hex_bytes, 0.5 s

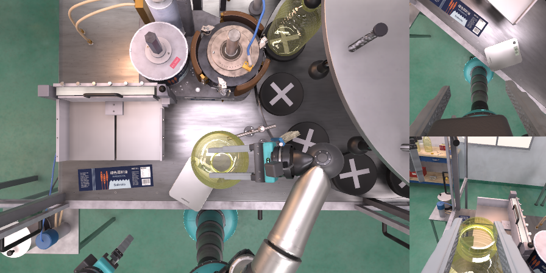R 5 613 -54, -91 42 -6, -5 2 100, 44. L -240 664 -282, 0 100 0, 70 0 71, 80. Camera 1192, -3 100 1, 100 3 0

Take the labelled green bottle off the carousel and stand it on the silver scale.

4B651AC5FC868075F9923800800800800800800000
